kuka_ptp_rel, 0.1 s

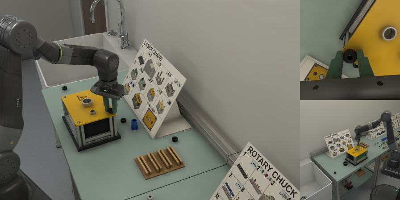R joints -4 30 85 0 64 166, 541 -30 1030, 0 0 -100, -31 95 0, 25. Torso joints 477. Base. Camera -224 -1004 1923, 59 58 -57, 69 -72 -1

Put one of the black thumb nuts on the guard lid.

PTP_REL {A1 0.00, A2 -0.03, A3 0.04, A4 0.01, A5 -0.08, A6 0.20}
GRIP(38.9)
